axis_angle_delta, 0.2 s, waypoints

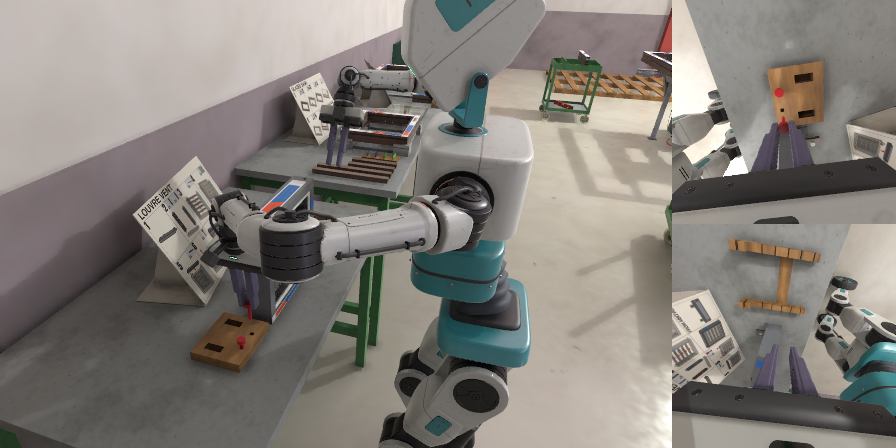R 441 -293 281, 1 48 -88, -100 1 0, 20. L 476 226 120, 1 -15 -99, 100 0 1, 18. Base. Camera 47 966 772, 26 -84 -47, -95 -30 2

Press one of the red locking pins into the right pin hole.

right position: 0.0 0.0 0.0
left position: -0.1 0.0 4.4; rotation: 0.44 0.89 -0.06 0.2; gripper: 0.0
base: 0.0 0.0 0.0
